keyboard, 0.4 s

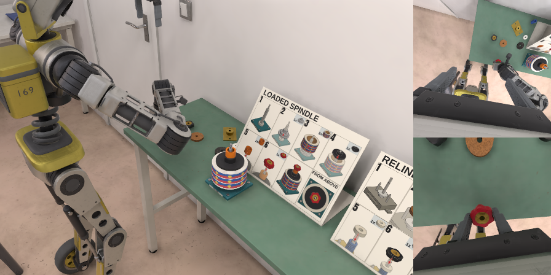R -154 828 1158, 0 100 0, 73 1 -68, 47. L -201 422 1306, 0 100 0, 63 0 -78, 110. Base. Camera 893, 0 58 81, 100 0 0

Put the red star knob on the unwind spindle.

R> d39 r46 s32 e3 x10
